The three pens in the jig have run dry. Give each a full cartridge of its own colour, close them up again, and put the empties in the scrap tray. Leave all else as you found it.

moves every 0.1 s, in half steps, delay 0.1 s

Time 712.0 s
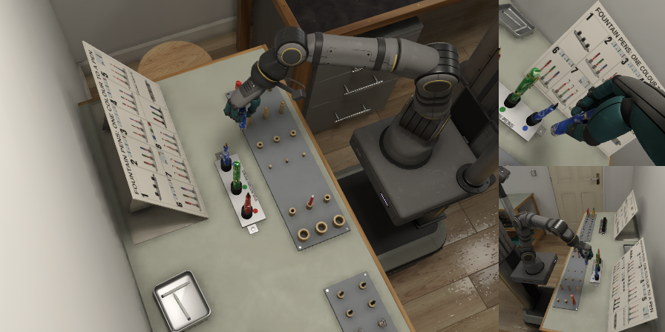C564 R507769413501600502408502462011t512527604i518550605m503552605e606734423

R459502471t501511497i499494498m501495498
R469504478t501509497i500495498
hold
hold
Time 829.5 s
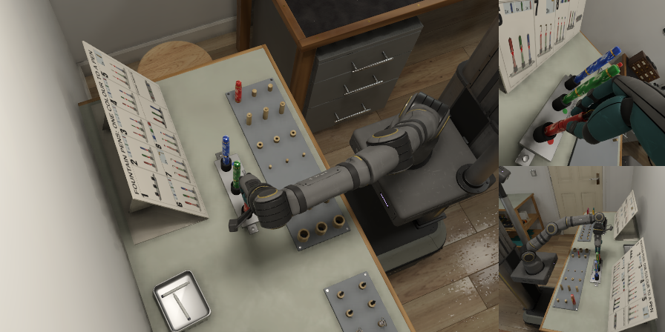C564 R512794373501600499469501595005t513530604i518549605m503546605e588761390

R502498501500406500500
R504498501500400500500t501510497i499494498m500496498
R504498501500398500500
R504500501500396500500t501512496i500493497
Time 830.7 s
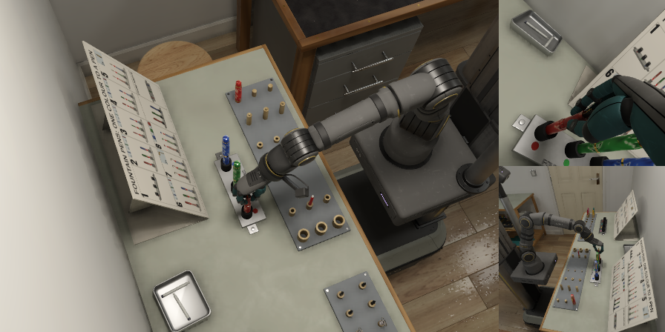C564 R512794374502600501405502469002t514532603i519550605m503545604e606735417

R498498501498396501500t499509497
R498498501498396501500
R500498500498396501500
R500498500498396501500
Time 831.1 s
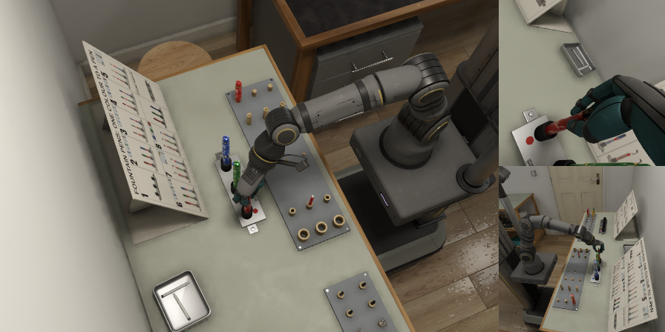C564 R512794375501600502436502423003t514532604i519549605m503545604e600737420

R500498500498396499500
R499500502498398499500
R499500502498412499500
R501500502498430499500
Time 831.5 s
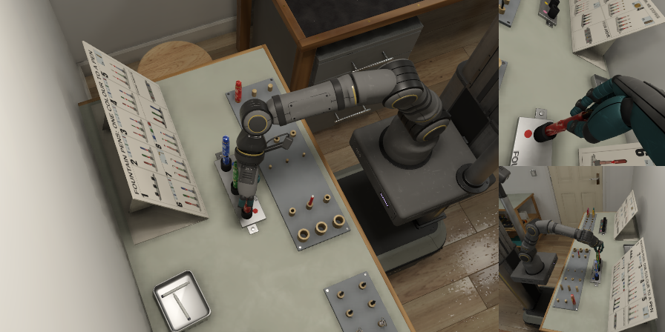C564 R512794374499600501487501401003t513531604i518548605m503545605e588743420

R501500502498456499500
hold
hold
hold
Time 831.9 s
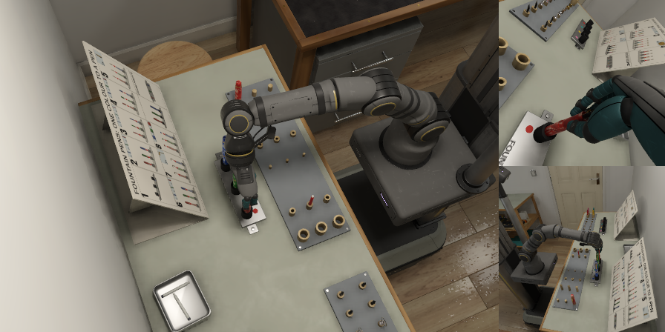C564 R511794374499600500517500402003t513531604i518548605m503545605e579749419

hold
Rt500508497i499494498m501497499
Rt500503499i500498499m500499500
Rt500499500i500501500m500501500
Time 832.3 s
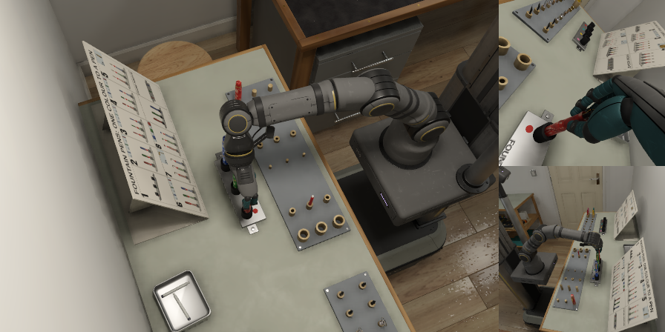C564 R511794375499600500519500402003t513531604i518549605m503545605e579750419

R502502501t500499500i500501500m500502500
Rt500498500i500502500m500502500
Rt500498500i500502500m500503500
Rt500494500i500506500m500508500
Rt500494500m500511500
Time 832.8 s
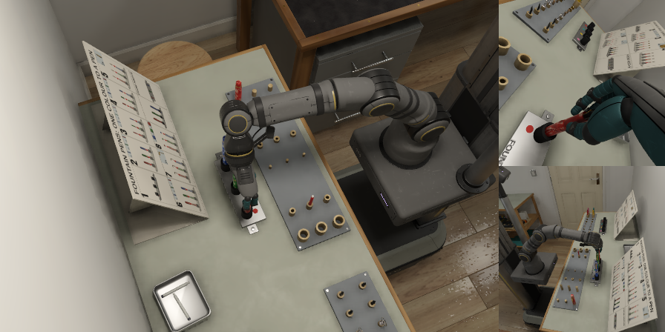C564 R511794374499600500519500402008t513528604i519551605m503547605e579750419

Ri499503500m501509500
Rm501503500
hold
hold
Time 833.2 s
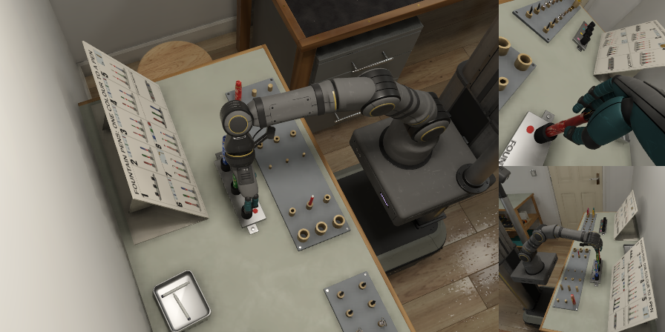C564 R512794374499600500518500402021t513523604i518556605m504557605e579749419

R499500502502502501500
R499500502502518501500m500500501e518486495
R499500502500540500500
R499498502500572500500
R499496502500598500500
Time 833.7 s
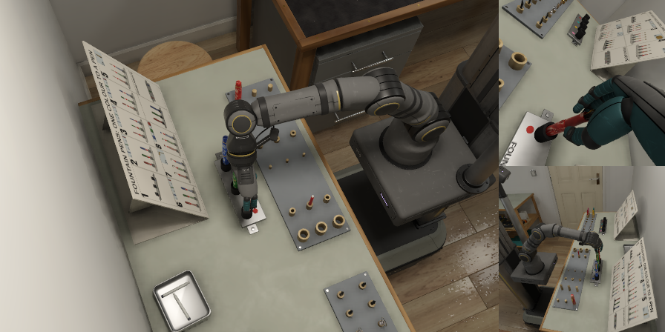C564 R512795374499600501507501400021t513523604i518556605m504557605e581748419

R501496502500614500500
R501498502500622500500
R500498500499624502500
R498498499501624502500
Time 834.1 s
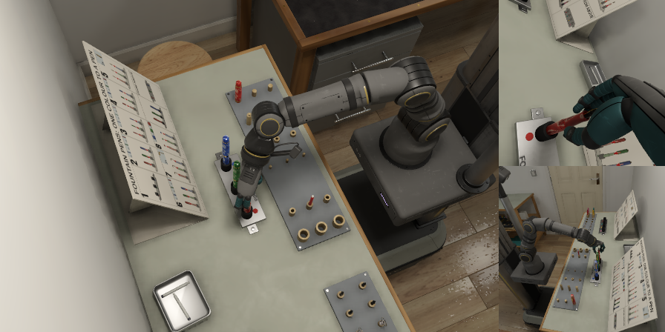C564 R512794375501600502448502414021t513523604i518556605m504556606e595739420

R497498497501624502500
R497498497499624502500
R495496496499626504500
R497496497501626504500e520516429
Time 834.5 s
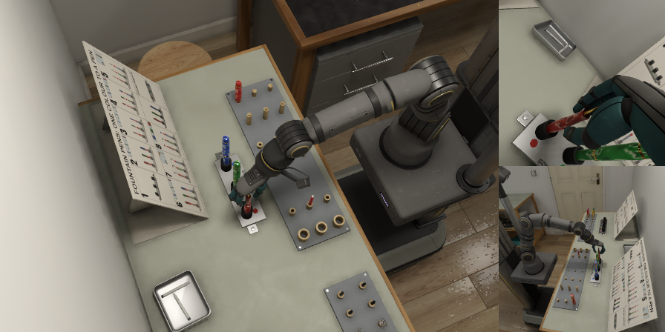C564 R512795374503600501406503465021t513523604i518556605m504556606e605736418

R494494498503626505500
R496494499505626506500
R496494499505628504500
R498496499503628503500
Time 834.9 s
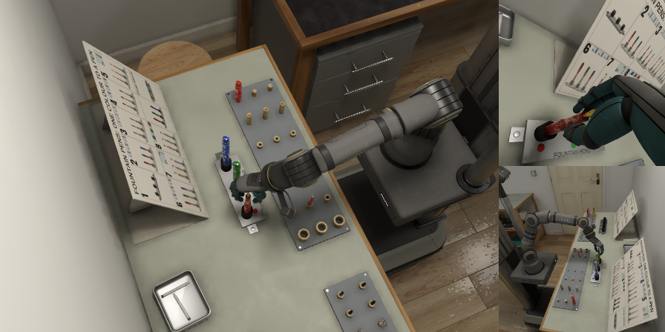C564 R512794374503600499405503532021t513523604i518556605m504556606e606739407

R498498499504628501500
R500500500502624501500
R500502500502606499500
R502504501502584499500
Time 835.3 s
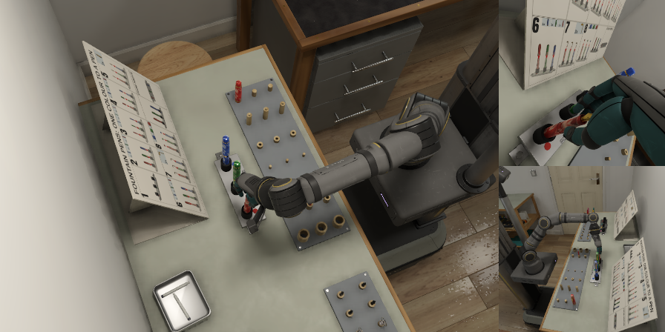C564 R511794373501600499447501585021t513523604i518556605m504556606e598752392

R502504501502554499500
hold
hold
R501500502
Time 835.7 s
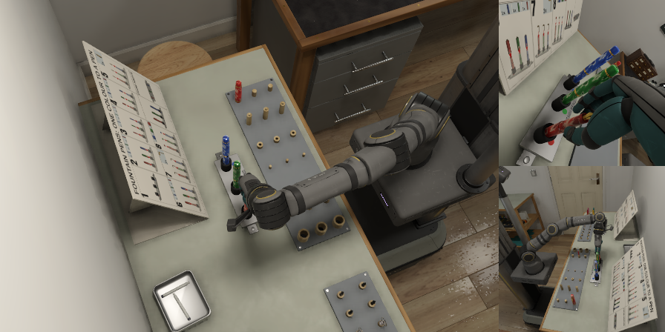C564 R511794373501600500474501597021t513523604i518556605m504556606e586763390

hold
hold
Rt500501501i500498501m500497500
Rt500504501i500496501m500494500
Ri500495500
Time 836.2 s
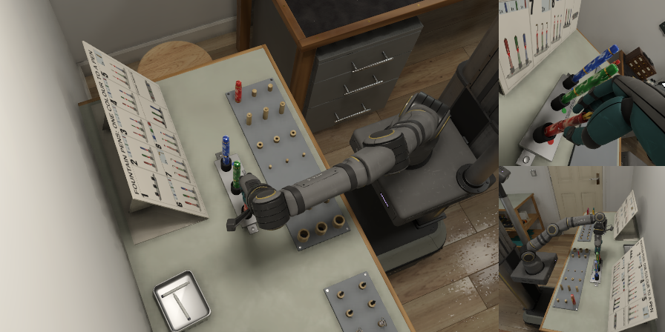C564 R512794373501600500475501597019t513523604i518555606m504555606e586764390

Rt500506500i500493500m500494500
Rt500506500i500493500m500494500
Rt500506500i500493500m500494500
Rt500501499i500498499m500494499
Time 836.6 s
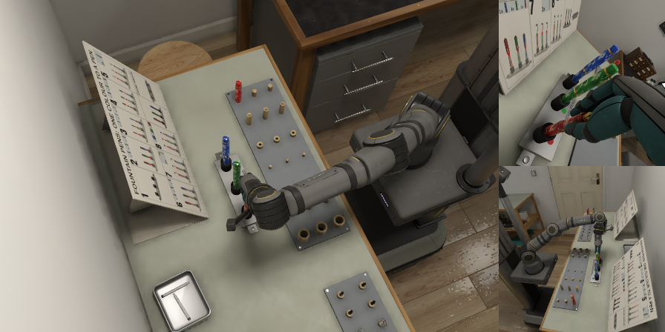C564 R512794373501600500475501597007t513528605i518549607m504548606e586764390

Rt500505498i500494498m500499499
Rt501511496i499492497m500498498
Rt501515495i499490496m500497498
hold
Ri499490496
hold
